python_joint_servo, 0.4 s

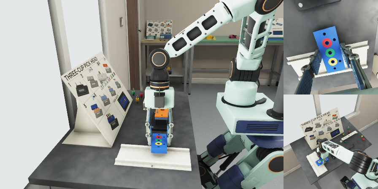R joints 99 -34 120 114 48 54 -94, 390 285 884, 0 16 -99, -100 1 0, 52. Torso joints 280. Camera 389 923 1314, 9 -92 -38, -100 -8 -2
arm.servo_j([1.724, -0.595, 2.090, 1.983, 0.841, 0.950, -1.641])
arm.gripper.move(0.052)
torso.move(0.280)

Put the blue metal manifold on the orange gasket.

arm.servo_j([1.705, -0.576, 2.066, 1.974, 0.816, 0.970, -1.619])
arm.gripper.move(0.042)
